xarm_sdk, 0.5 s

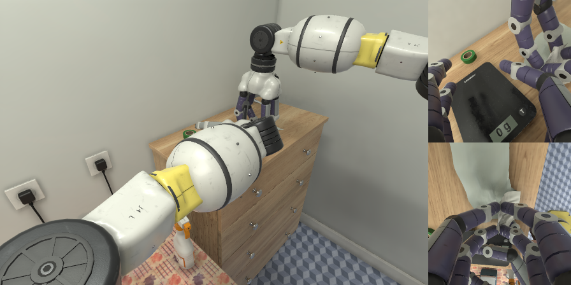R 899 -476 1039, 5 1 -100, -97 -22 -5, 0, tips 30 -10 235, 29 14 235, -29 8 236, -29 -15 235. L 928 -361 1022, 81 -30 -50, -46 -85 -25, 102, tips 29 11 233, 29 -117 235, -29 -117 235, -29 116 235. Camera 308 116 1485, 71 -47 -52, -57 -82 -2
right.set_servo_cartesian([899.5, -476.4, 1038.8, -176.9, 0.0, -77.1])
right.set_gripper_position(0)
right.move_thumb(29.6, -9.5, 234.9)
right.move_index(29.5, 13.7, 235.4)
right.move_middle(-29.5, 8.1, 235.7)
right.move_ring(-29.5, -15.0, 235.0)
left.set_servo_cartesian([928.0, -360.6, 1021.8, -154.0, -56.0, -50.6])
left.set_gripper_position(431)
left.move_thumb(29.5, 11.0, 232.7)
left.move_index(29.5, -116.8, 234.5)
left.move_middle(-29.5, -116.8, 234.5)
left.move_ring(-29.5, 116.1, 234.8)

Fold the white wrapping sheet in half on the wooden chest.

right.set_servo_cartesian([915.4, -472.6, 1022.3, -173.7, 0.2, -77.1])
right.move_thumb(29.5, 5.3, 227.3)
right.move_index(29.5, -9.4, 224.4)
right.move_middle(-29.5, -16.2, 223.6)
right.move_ring(-29.5, 7.9, 224.7)
left.set_servo_cartesian([928.3, -360.3, 1021.6, -153.2, -55.9, -51.1])
left.move_thumb(29.5, 10.6, 232.9)
left.move_index(29.5, -116.9, 234.5)
left.move_middle(-29.5, -116.9, 234.5)
left.move_ring(-29.5, 116.9, 234.5)
